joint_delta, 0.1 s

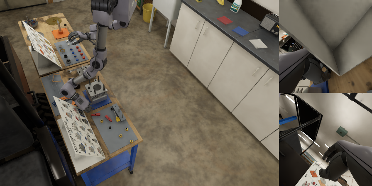R joints -7 -1 77 121 -64 -132, 412 -1 217, 64 69 -33, 11 34 93, 30, tips 15 24 125, 22 69 125, 5 70 125, -13 69 122, -33 70 109. L joints -3 17 50 5 -96 126, 113 466 9, -35 -31 -89, 79 -60 -11, 1, tips 14 -35 124, 21 -59 126, 5 -44 74, -11 -40 66, -27 -38 59. Torso joints 721. Base. Camera -319 1189 1256, 6 -62 -78, -97 -21 9

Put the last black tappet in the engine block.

R500500501500500501501t500500500i500500500m500499500r500501500l500500500 L498500504502499500499t501495498i499507498m500500497r500500497l500500498 B500500500
